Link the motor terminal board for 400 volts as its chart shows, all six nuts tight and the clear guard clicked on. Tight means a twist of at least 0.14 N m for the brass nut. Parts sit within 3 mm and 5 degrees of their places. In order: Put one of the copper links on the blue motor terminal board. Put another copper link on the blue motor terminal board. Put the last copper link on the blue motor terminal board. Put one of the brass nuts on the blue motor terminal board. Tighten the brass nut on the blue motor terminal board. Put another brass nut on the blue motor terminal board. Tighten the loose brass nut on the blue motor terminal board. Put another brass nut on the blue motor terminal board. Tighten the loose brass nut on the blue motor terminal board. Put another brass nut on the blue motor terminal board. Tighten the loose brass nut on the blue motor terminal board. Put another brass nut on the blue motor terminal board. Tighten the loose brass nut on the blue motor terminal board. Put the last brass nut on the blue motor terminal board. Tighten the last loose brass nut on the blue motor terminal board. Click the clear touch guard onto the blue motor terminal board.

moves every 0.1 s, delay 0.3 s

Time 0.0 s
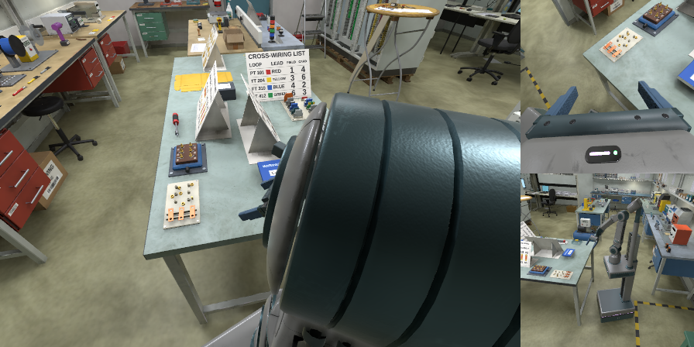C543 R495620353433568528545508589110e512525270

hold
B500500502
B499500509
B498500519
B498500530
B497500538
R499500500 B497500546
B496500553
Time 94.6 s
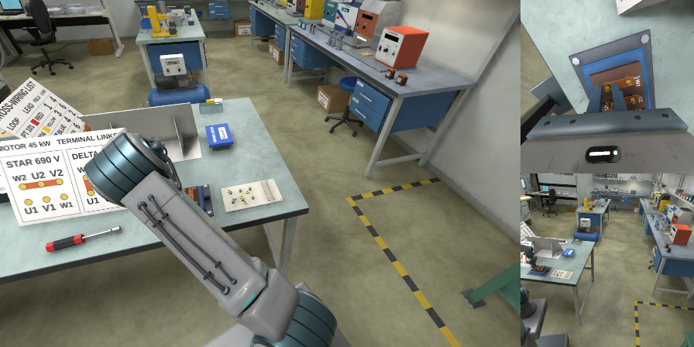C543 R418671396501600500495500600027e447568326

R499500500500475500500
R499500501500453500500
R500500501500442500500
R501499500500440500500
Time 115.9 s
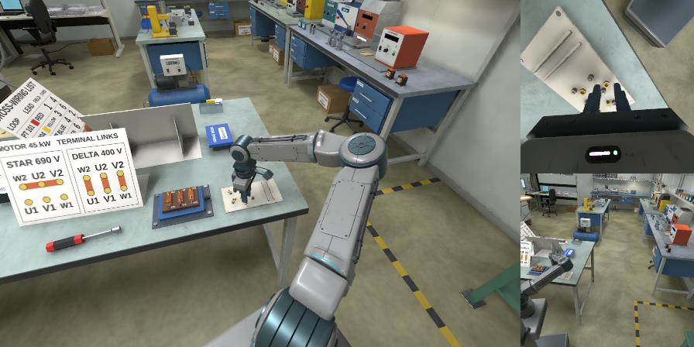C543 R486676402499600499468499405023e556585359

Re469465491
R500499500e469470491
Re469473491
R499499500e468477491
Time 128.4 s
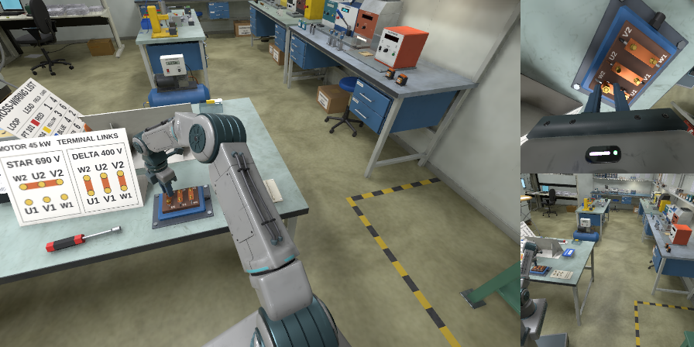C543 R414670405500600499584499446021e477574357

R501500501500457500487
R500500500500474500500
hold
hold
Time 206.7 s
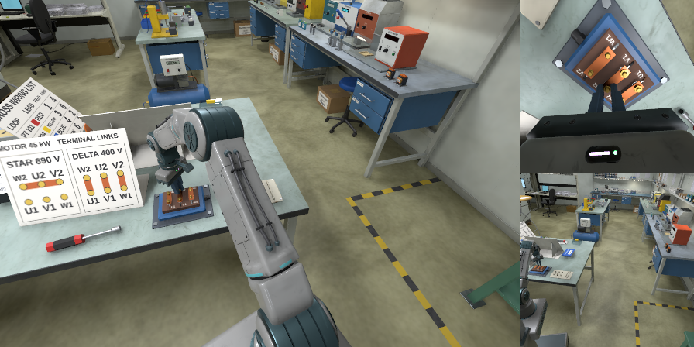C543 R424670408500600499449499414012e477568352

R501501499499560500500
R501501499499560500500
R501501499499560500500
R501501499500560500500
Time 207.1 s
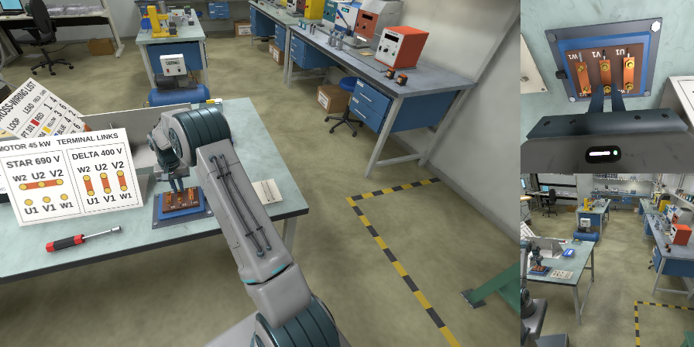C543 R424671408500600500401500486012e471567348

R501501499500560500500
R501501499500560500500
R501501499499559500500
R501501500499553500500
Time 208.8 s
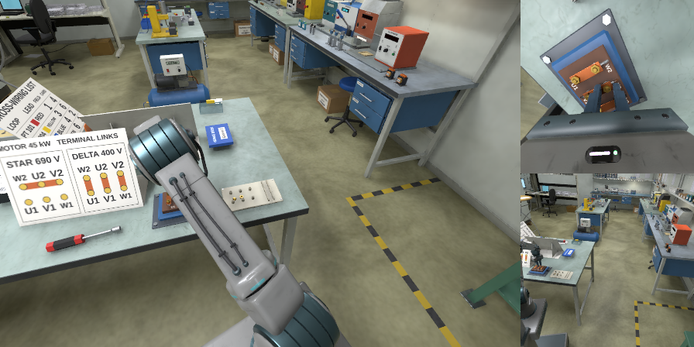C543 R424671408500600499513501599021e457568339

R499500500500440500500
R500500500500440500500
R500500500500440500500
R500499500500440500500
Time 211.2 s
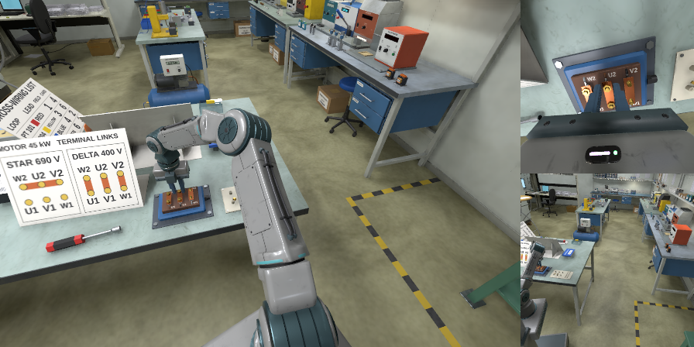C543 R423671407500600499597500523021e491576363

R500500500500514500500
R500500500500538500495
R500500500500554500500
R500500500500559500500
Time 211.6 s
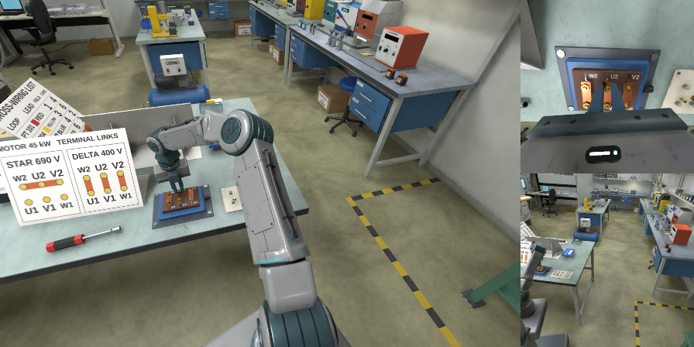C543 R424671407500600499593500537012e492577364

R500500500500560500500
R500500500500560500500
R501500500500560500500
R501500500500560500500
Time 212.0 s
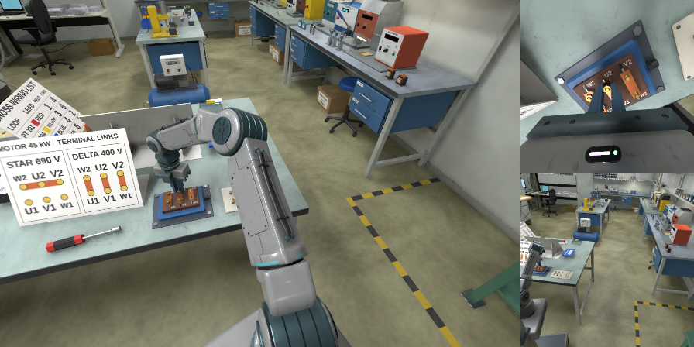C543 R424671408500600499591500459012e486573360

R501500499500560500500e490494491
R501500499500560500500
R501500499500560500500
R501500499500560500500
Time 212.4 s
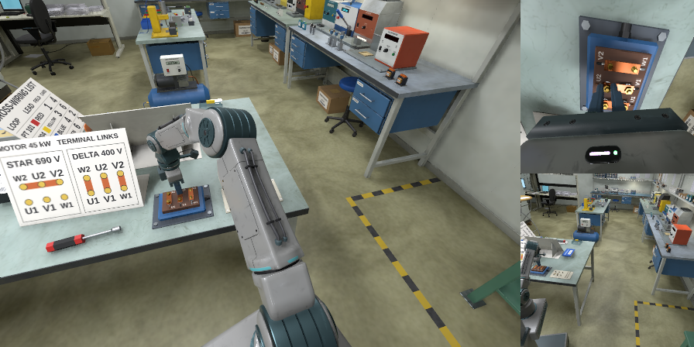C543 R424671408500600499525499403012e481570356

R501500499499560500500
R501500499499560500500
R501500499499560500500
R501500499500560500500
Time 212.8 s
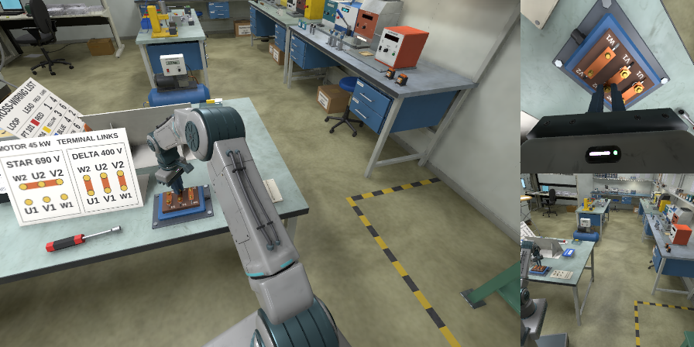C543 R424671408500600500440500420012e475567351

R501500499500560500500
R501500499499560500500
R501500499499560500500
R501500499500560500500
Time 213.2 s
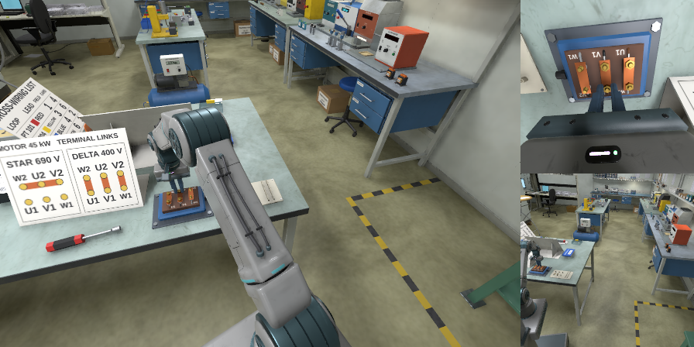C543 R424671408500600500401500486012e470567348

R501500499500560500500
R501500499500560500500
R501500499499556500500
R500500500499550500500
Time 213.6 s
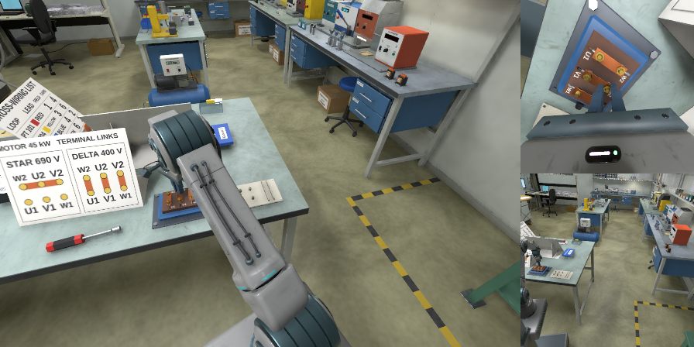C543 R424671408500600500427500568012e464567343

R500500500500535499500
R500500500500516499500
R500500500500504500500
hold
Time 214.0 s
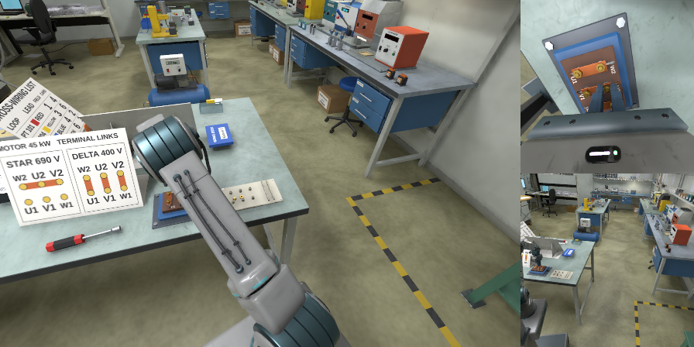C543 R424671408500600499508501600012e457569339

hold
R500500500500500500515
R500500500500500500509
hold
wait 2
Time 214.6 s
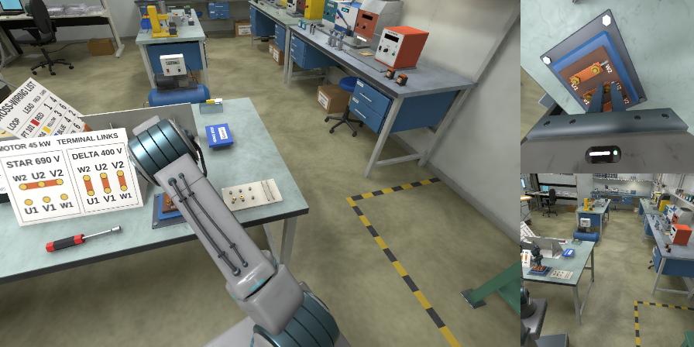C543 R424671408500600500516500599012e457569339

hold
R501500500500487500500
R501500500500463500500
R501500500500446500500
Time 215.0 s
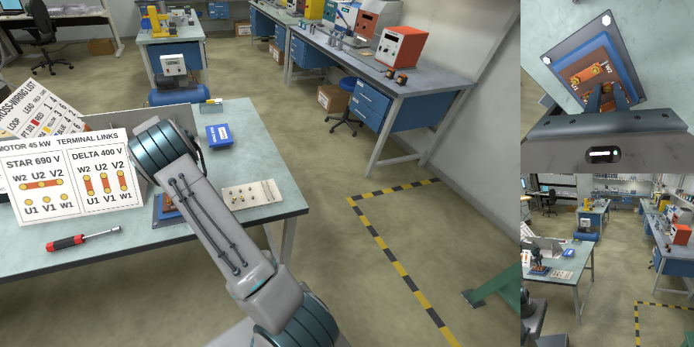C543 R424671408500600500515500599021e457569338

R500500500500441500500
R499500500500441500500
R500500500500441500500e517498512
R500500500500441500500
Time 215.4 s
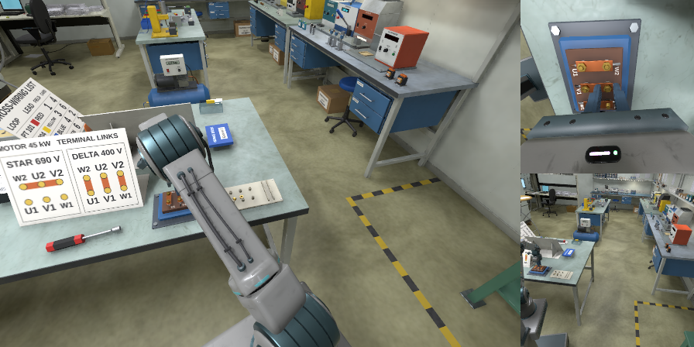C543 R424671408500600499459501591021e460568341

R500499500500440500500
R500499500500440500500
R500500500500441500500
R501500500500441500500
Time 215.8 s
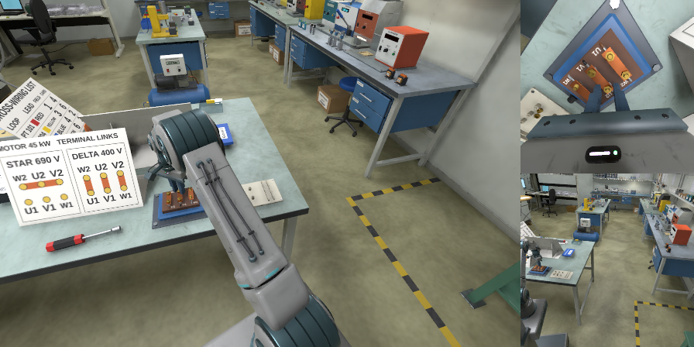C543 R424671408500600499404500526021e467567345

R500500500500441500500
R500500500500441500500
R500500500500441500500
R500500500501440500500
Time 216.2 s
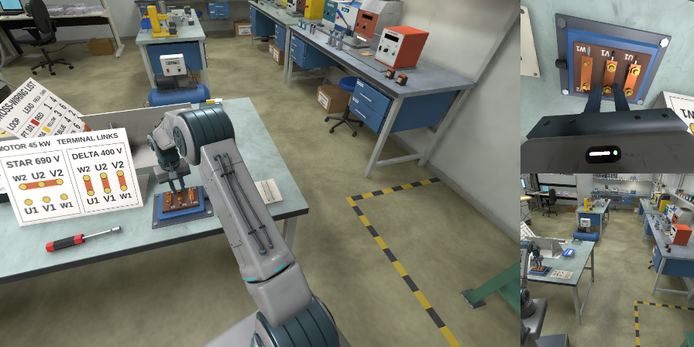C543 R424671408500600499419499442021e473567350

R500500499501440500500
R500500499500441499500e515507512
R500500500500441499500
R500500501500448500500
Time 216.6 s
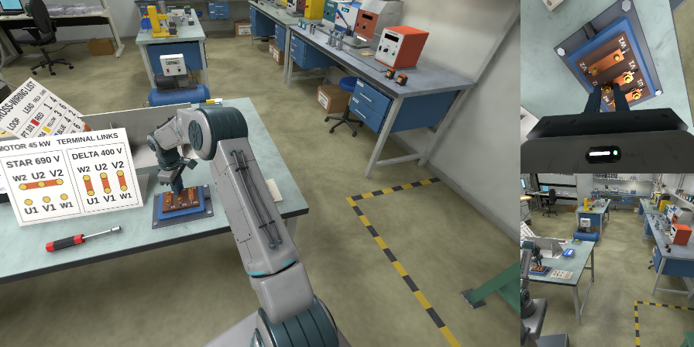C543 R424671408500600499494499400021e479569354

R500500500500460500500
R500500499500475500487
R500500500500489500500
hold
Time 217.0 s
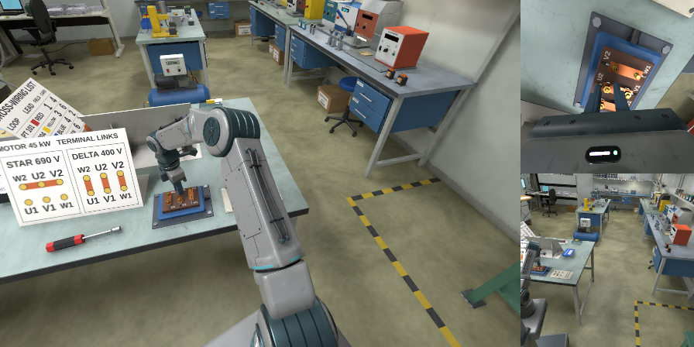C543 R424671408500600499568499426021e485572358

hold
R500500500500514500495
R500500500500537500500
R500500500500554500500
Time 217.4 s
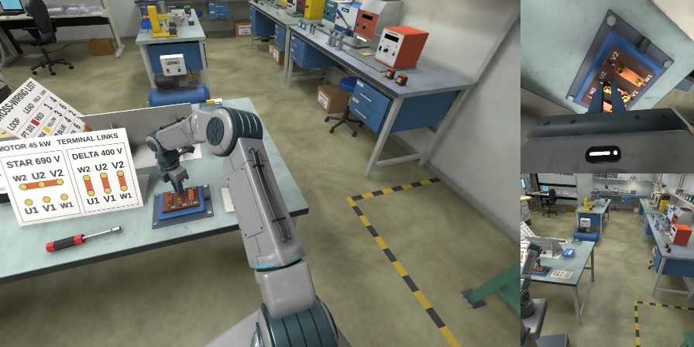C543 R424671408500600499579499438012e486572359

R501500500500559500500
R501500500500559500500
R501500500500559500500
R501500499500560500500
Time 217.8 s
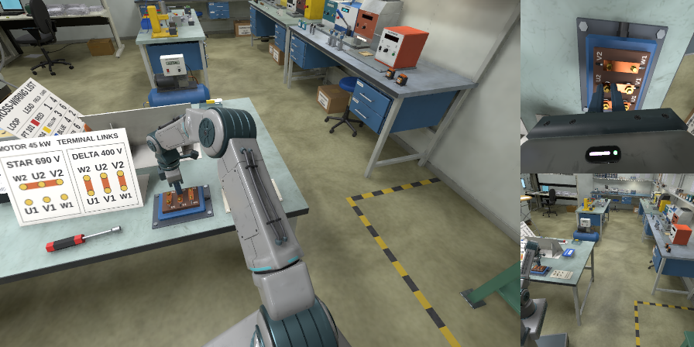C543 R424671408500600499532499405012e483571357

R501500499500560500500
R501500499500559500500
R501500499500559500500
R501500499500560500500
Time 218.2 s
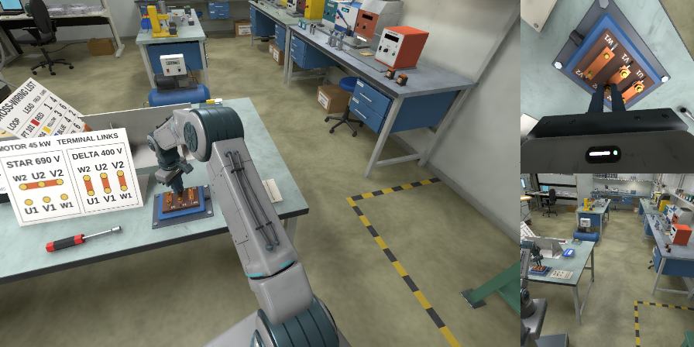C543 R424671408500600499446499416012e477568352

R501500499499560500500
R501501499499559500500
R501501499500559500500
R501501499500560500500
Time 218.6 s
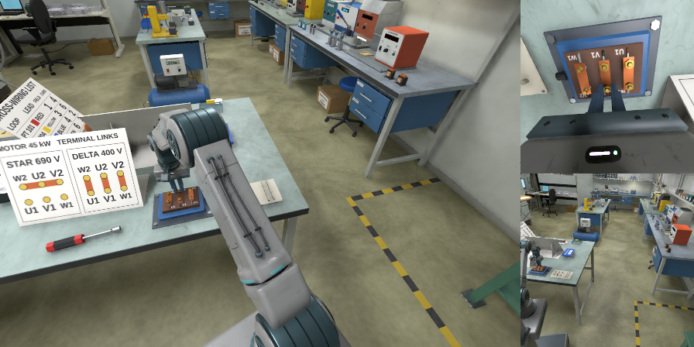C543 R424671408500600500401500488012e470567348

R501501499500560500500e488502492
R501501499499559500500
R501501500499559500500
R500501500500554500500
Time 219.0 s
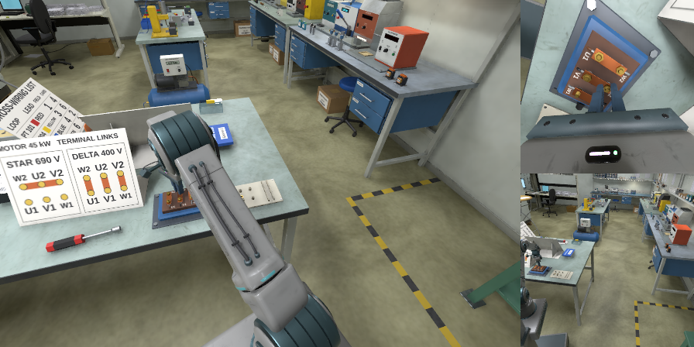C543 R424671408500600500436500577012e463567343

R500501500500545500500
R500501500500535500500
R500501500500527500500
R501501500500520500500
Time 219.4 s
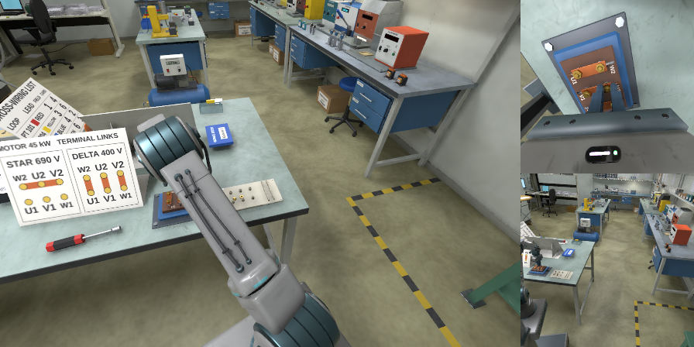C543 R424671408500600499502501600012e459568340

R501501500500516500500
R500501500500511499500
hold
R500501500500502500500
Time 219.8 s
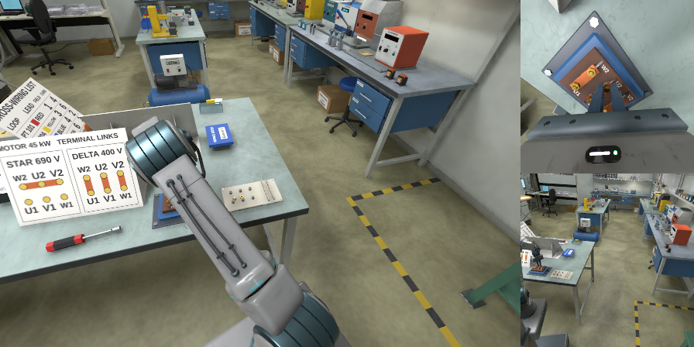C543 R424671408500600500540500592013e456569338

hold
hold
R500501500500500500514
R500501500500500500508
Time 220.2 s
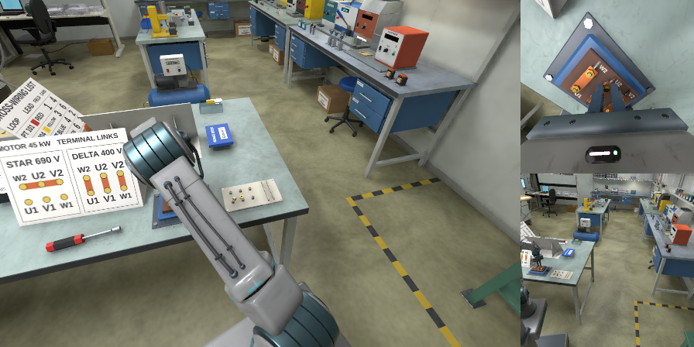C543 R424671408500600500544500590013e455569338

hold
hold
hold
hold
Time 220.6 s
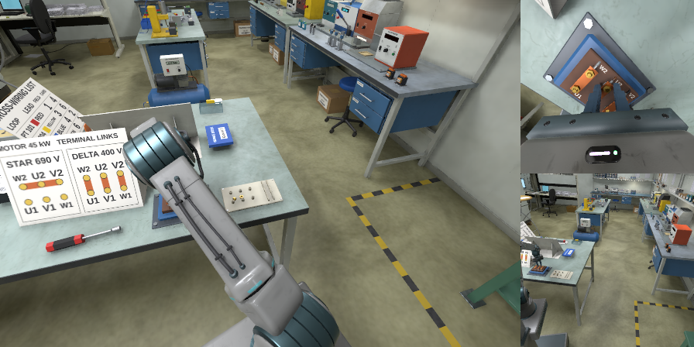C543 R424671408500600499544500590021e455570338

R500496500
R501493500
R504488501500497500500
R509486501500491500500
R520487501500480500500
R532490501500469500500
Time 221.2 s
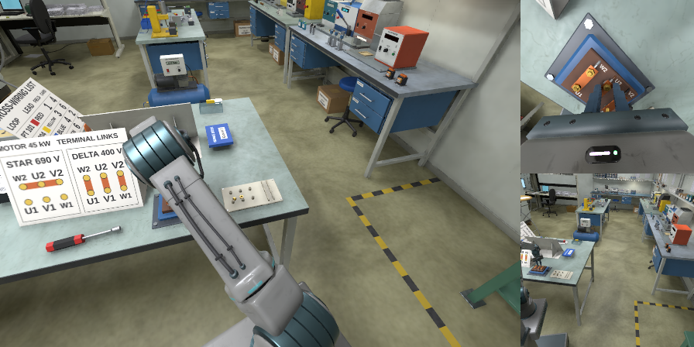C543 R425669408500600499544500590021e455569337

R542493503500460500500
R548496503500454500497
R549499503500451500507
R549502503500451499514
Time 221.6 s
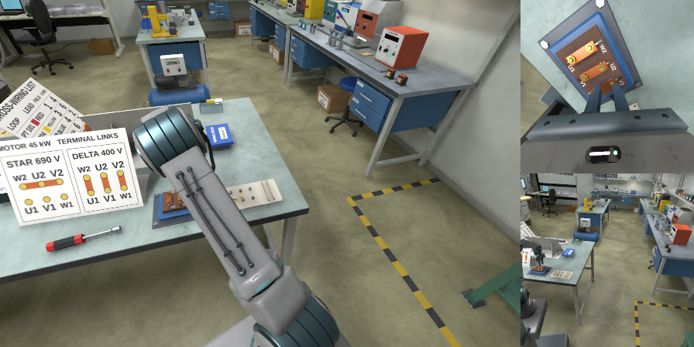C543 R435664409500600500510500600021e462563337

R548508504500451499500
R547514503500450500486
R547517503500450500500
R545518503500451499500
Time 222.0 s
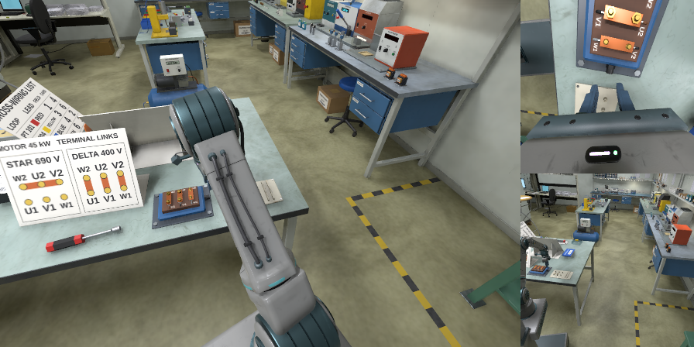C543 R456664410500600500442500581032e477555341

R538518503500454499500
R529517502500458500500
R518513501500467500500
R508509500500479500500e513504507
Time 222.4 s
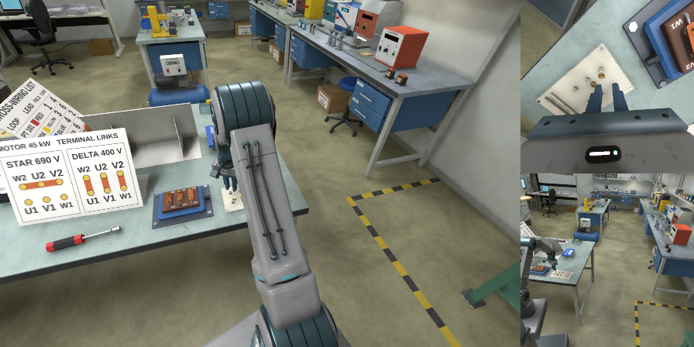C543 R475672410500600500402500522018e491554346

R501504500500490500500e507503504
Re502501502
R500500500
hold
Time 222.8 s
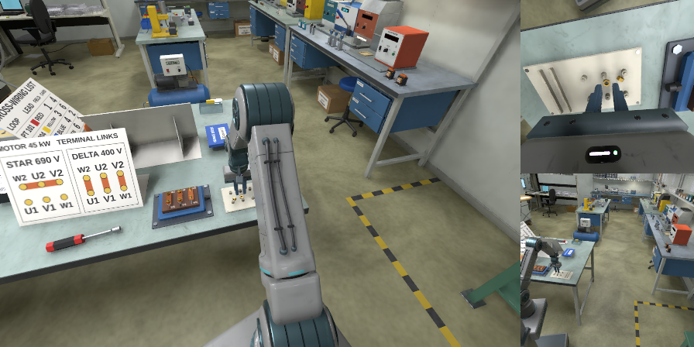C543 R482677411499600500402499480018e501556350

hold
R501502500
R501505500500499499500
R501510500
R500513500
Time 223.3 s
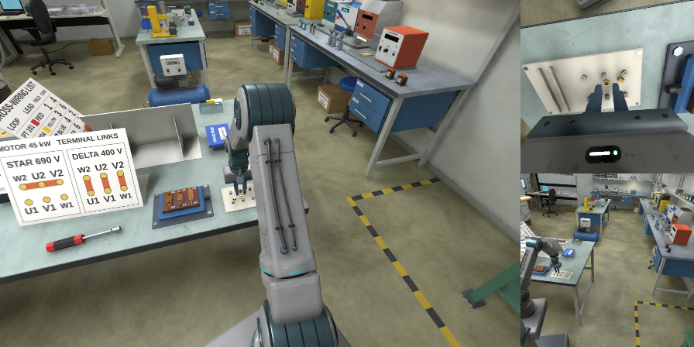C543 R481677411500600499402499479018e501556351

R500512500
R500508500
R500504500
hold
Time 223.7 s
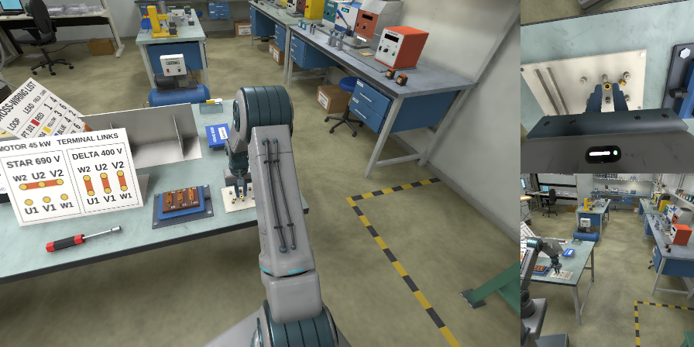C543 R482681411500600499402500478018e500558353

hold
R500500500500500500482
hold
hold
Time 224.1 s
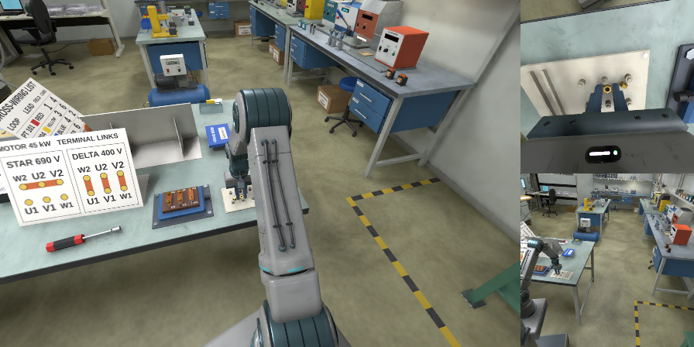C543 R482683411500600499402500478018e500559354

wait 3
R500497500
R500493500
R499487500
R499483500500498500500
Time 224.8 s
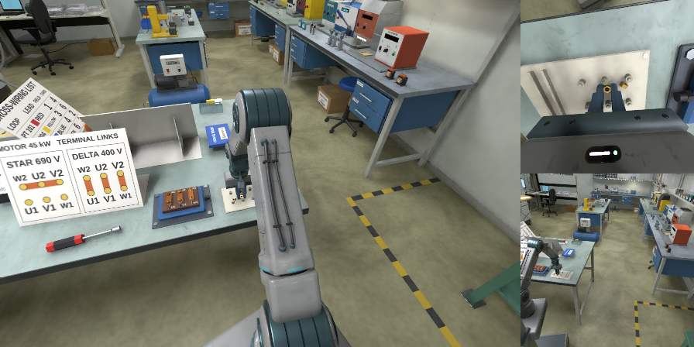C543 R482683411500600499402500478012e500559354

R495481499500490500500
R491482497500481500500
R485486496500469500500
R481488495499458500500
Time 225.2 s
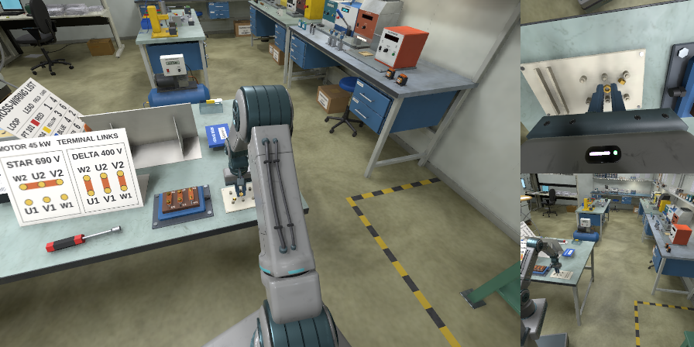C543 R481678411500600500403500477012e501557351

R478489495499453500500
R477490495500451500500
R477490494500451500500
R477490494500451500500
